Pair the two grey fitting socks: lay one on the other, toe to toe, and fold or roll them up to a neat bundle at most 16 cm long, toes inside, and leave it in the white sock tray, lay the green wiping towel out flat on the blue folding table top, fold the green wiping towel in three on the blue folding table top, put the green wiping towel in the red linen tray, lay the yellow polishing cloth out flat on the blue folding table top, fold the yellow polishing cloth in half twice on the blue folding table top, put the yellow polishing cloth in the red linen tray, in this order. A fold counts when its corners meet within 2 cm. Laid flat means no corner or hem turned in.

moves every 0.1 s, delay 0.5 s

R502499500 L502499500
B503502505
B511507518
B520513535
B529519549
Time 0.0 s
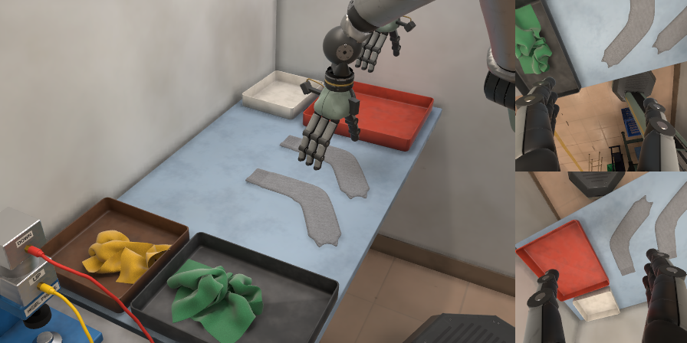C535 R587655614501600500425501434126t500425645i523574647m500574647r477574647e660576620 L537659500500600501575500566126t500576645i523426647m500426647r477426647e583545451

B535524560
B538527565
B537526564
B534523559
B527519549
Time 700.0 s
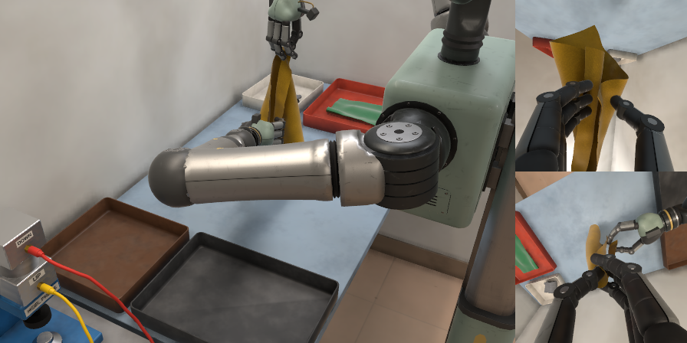C535 R516631567501600500428501431000t500497645i523495644m500511650r477499644e592549570 L504683559530532590405500532026t500523645i523479646m500479647r477479647e465630427

hold
L500499499
hold
hold
Lt500497500i500501500m500502500r500502500
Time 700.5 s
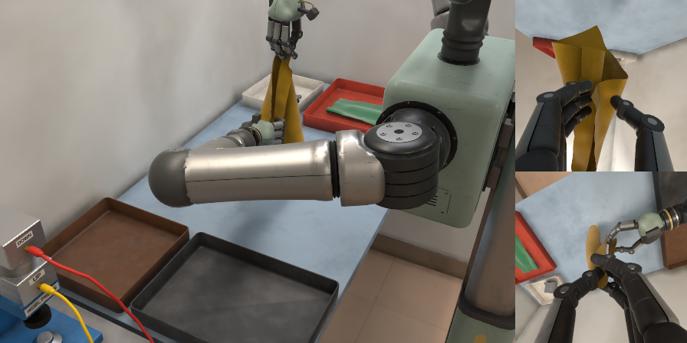C535 R516631567501600500428501431000t500497645i523495644m500511650r477499644e592549570 L504683559530532590405500532026t500523645i523479646m500479647r477479647e465630426

Lt500494500i500504500m500505500r500505500
Lm500505500
Lt500494500i500504500m500505500r500505500
Lt500494500i500504500m500505500r500505500
Lt500494500i500504500m500505500r500505500
Lt500494500i500504500m500505500r500505500
Lt500494500i500504500m500505500r500505500
Lt500494500i500504500m500505500r500505500
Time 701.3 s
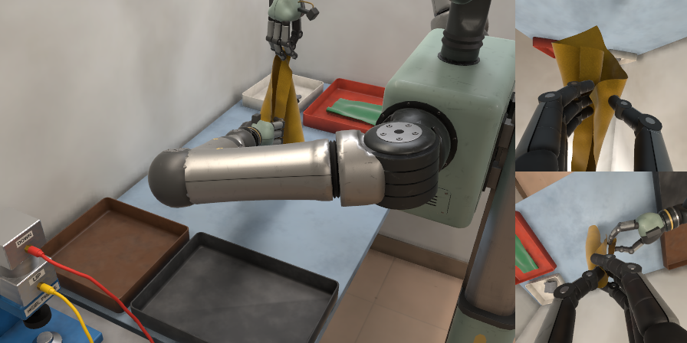C535 R516631567501600500428501431000t500497645i523495644m500511650r477499644e592549570 L504683559530532590405500532017t500518645i523482646m500483647r477483647e465629426

Lt500494500i500504500m500506500r500505500
Lt500494500i500504501m500506500r500505500
Lt500493499i500504500m500507499r500505500
Lt500497499i500505500m500503499r500505500
Lt500497498i500506500m500503498r500506500
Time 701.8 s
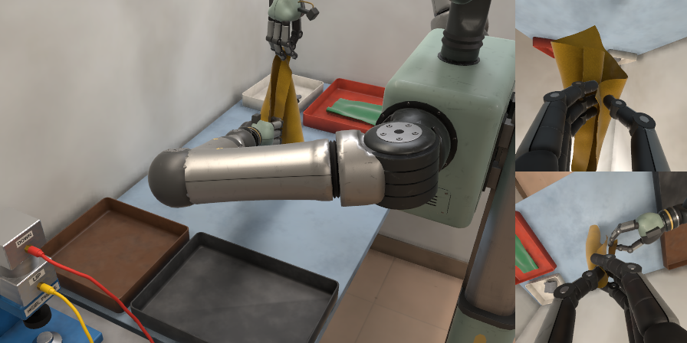C535 R516631567501600500428501431000t500497645i523495644m500511650r477499644e592549570 L504683559530532590405500532003t500511645i523487646m500490647r477490647e465629426

Li500505500
Li500506500
Lt500493497i500501499m500506498r500502499
Lt500488495i500502498m500508497r500503498
Lt500484493i500503497m500510496r500505497
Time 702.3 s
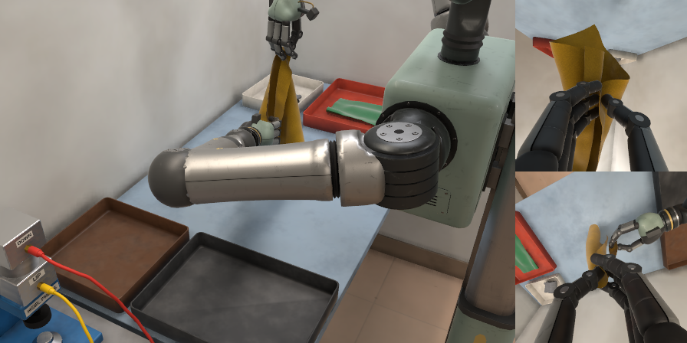C535 R516631567501600500428501431000t500497645i523495644m500511650r477499644e592549570 L504683559530532590405500532001t500509647i523493647m500491649r477496647e465630426

Lr500505497
Lm500511496
Lt500485493
hold
hold
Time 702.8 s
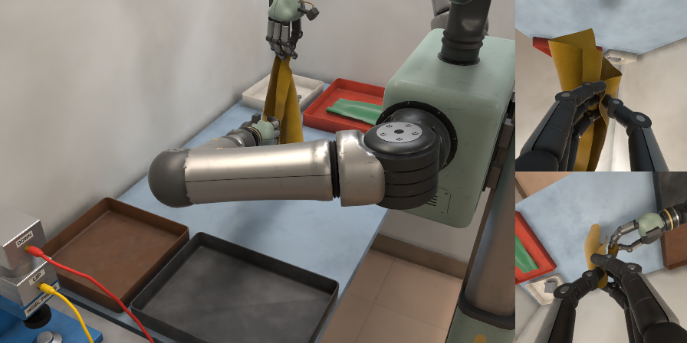C535 R516631567501600500428501431000t500497645i523495644m500511650r477499644e592549570 L504683559530532590405500532001t500509646i523498646m500490648r477500646e465630426

hold
hold
hold
hold
hold
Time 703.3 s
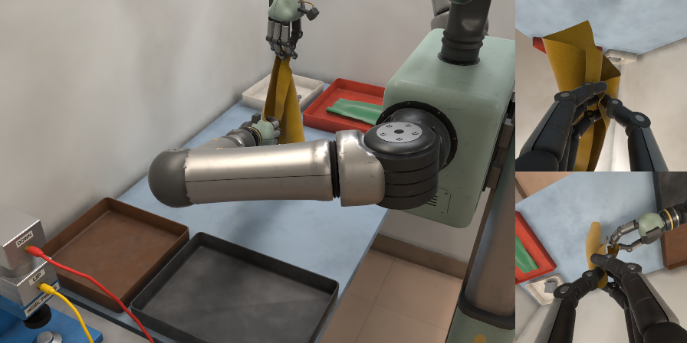C535 R516631567501600500428501431000t500497645i523495644m500511650r477499644e592549570 L504683559530532590405500532001t500507646i523499645m500489648r477502645e465629426

hold
hold
hold
R502499498500497500500 L500498495498501501500
R504499498500493500500e498502502 L499497491496501501500
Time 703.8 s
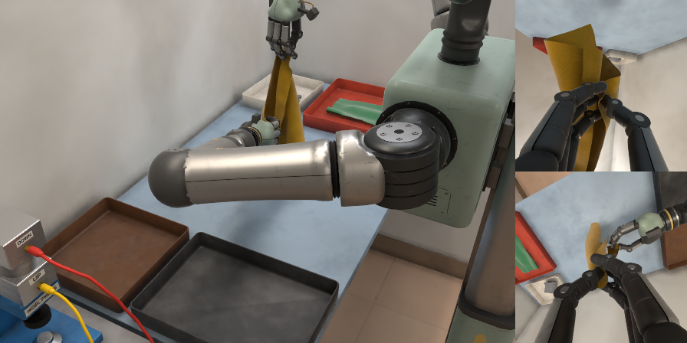C535 R516631567501600500428501431000t500497645i523495644m500511650r477499644e592549570 L504683559530532590405500532001t500507646i523499645m500489648r477502645e465630426

R505499498500489499500e498505505 L498495486494501502500e497481495
R506499498499487499500 L498495482492502503500
R506499499499486499500 L497494482491502503500
R506499498500486499500 L499493483490502502500
R506499497500486499500 L500493483490502503500
